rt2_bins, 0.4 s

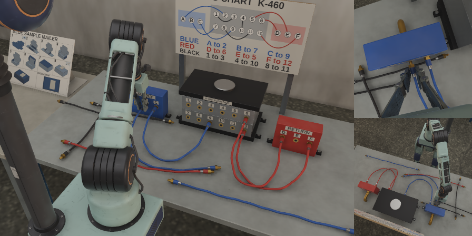R 640 236 928, 25 -1 -97, -2 -100 0, 18. Base. Camera -427 -351 1782, 74 29 -61, 37 -93 0

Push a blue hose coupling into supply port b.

0 138 128 130 128 128 128 255 128 128 128
